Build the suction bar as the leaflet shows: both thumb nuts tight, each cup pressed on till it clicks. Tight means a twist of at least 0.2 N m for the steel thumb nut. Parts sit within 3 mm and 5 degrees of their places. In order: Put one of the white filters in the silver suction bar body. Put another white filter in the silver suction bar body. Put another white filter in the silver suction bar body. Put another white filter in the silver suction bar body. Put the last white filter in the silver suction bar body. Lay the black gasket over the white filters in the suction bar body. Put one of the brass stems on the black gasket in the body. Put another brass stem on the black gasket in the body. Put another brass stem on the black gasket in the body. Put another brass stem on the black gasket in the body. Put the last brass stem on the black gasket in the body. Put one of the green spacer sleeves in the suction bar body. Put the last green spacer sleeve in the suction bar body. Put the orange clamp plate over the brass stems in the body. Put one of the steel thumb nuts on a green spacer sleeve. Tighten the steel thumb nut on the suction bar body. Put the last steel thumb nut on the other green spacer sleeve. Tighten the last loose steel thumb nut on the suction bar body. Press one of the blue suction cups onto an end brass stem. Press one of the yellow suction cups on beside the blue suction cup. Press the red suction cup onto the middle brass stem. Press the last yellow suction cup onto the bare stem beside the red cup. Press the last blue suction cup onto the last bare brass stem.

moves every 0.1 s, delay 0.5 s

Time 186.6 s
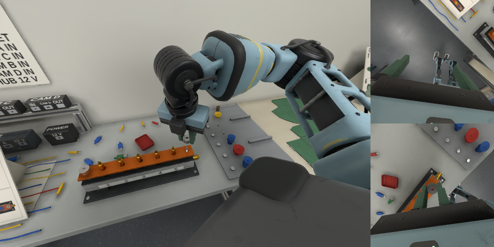C540 R501577322508598519592500461023e569530339 L400539234500600501577500564110e381519168 E460540

hold
hold
R500504500
R500507500
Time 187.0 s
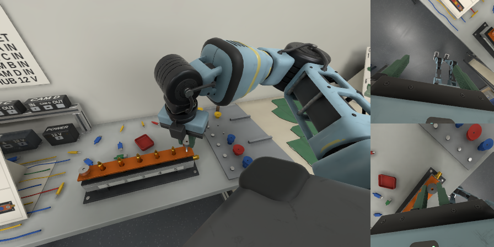C540 R501579322508598519592500461023e568531339 L400539234500600501577500564110e381519168 E460540

R500508500
R500506500
R500505500
R500506500
R500507500
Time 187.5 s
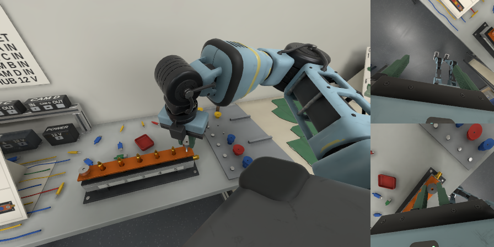C540 R501580322508598519592500461023e568531339 L400539234500600501577500564110e381519168 E460540

R500506500
hold
hold
hold
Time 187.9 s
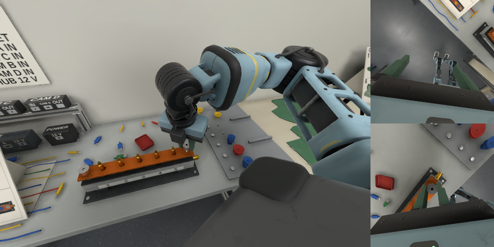C540 R501583321508598519592500461023e568533339 L400539234500600501577500564110e381519168 E460540

R500502500500500500515
R500502500500500500511
hold
hold
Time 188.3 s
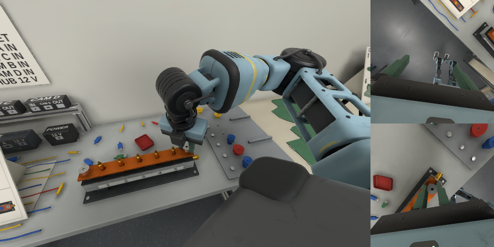C540 R501585322508598519592500461023e568534340 L400539234500600501577500564110e381519168 E460540

R500500500497500502500
R500500500492500504500
R500501500489501505500
R500501500487501505500
R500501500489489504500
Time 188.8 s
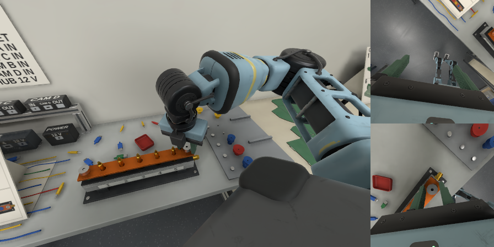C540 R501586321508598519592500461034e568534339 L400539234500600500577500564110e381519168 E460540

R500500500494469502500e508501499
R500500499499454500500
R500500499500450500500
R500500500500449500500
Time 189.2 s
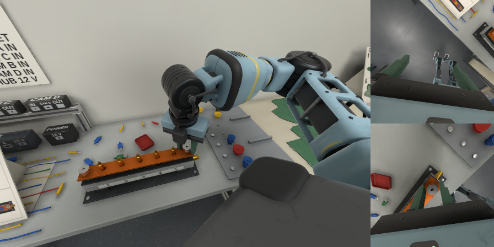C540 R501586321504599509592500460034e572536339 L400539234500600501577500564110e381519168 E460540

R500500501500449500500e499501500
R500500500500449500500
R499500500500449500500
R500501500500449500500e498501500
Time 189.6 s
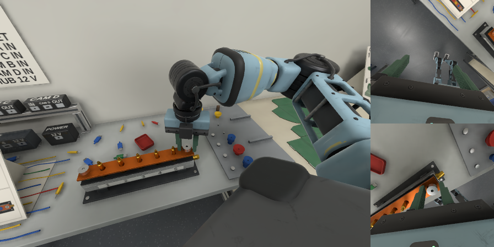C540 R501585321500600500600500498034e576537338 L400539234500600500577500564110e381518168 E460540

R500500500500450500500
R500500500500473500479
R500500500500515500500
R500500500500545500500
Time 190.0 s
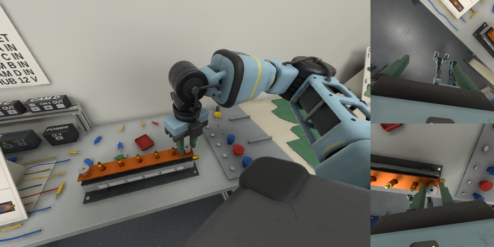C540 R501586321500600500574500567034e576539339 L400539234500600501577500564110e381519168 E460540

R500500501500555500500e500495499
R500500501500557500500 Le499502502
R500500501501557500500
R501500501500556500500
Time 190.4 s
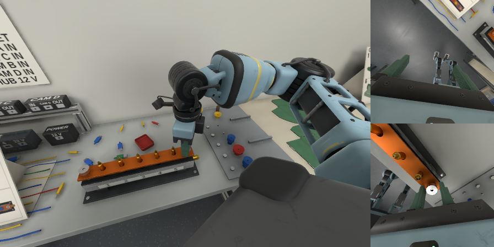C540 R501586321500600500521500598031e576539339 L400539234500600501577500564110e381519168 E460540

R500500501500556500500e502496500
R500500501500556499500
R500500501500556500500
R500500501500557500500e499496499
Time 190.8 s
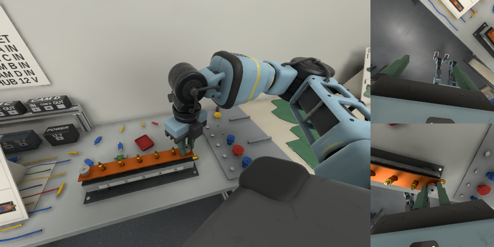C540 R501587321500600499581501558024e576539339 L400540234500600501577499564110e381519168 E460540

R500500501500557499500
R500500501500556499500
R500500501500556499500e500497501
R500500501501556499500
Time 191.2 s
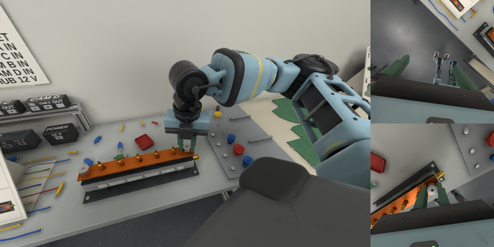C540 R501585321499600499595500469023e576537338 L400539234500600501577500564110e381519168 E460540

R500500501501556499500
R500500501500556500500e500495499 Le500500499
R500500501500557500500
R500500501500556500500
